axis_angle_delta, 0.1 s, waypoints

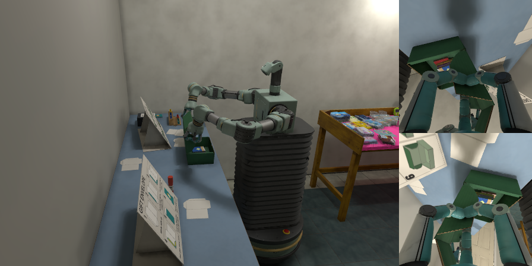R 542 -153 176, 22 45 -87, -92 40 -3, 1, tips 0 -8 129, 8 0 129, -7 7 132. L 552 115 178, 20 -46 -87, 94 34 3, 1, tips 0 8 129, 7 0 129, -8 -7 131. Base. Camera 710 1680 896, -12 -91 -40, -99 13 0

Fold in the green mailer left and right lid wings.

right position: -1.0 2.5 0.0; rotation: 0.25 0.40 -0.88 14.8; gripper: 0.0; thumb: 0.0 0.8 -0.6; index: -1.4 -0.3 -1.1; middle: 1.5 -1.1 -1.5
left position: -1.3 -2.6 0.0; rotation: -0.23 0.43 0.87 14.9; gripper: 0.0; thumb: 0.0 -1.0 -0.6; index: -1.6 0.4 -1.1; middle: 1.6 1.3 -1.6
base: 0.0 0.0 -0.1
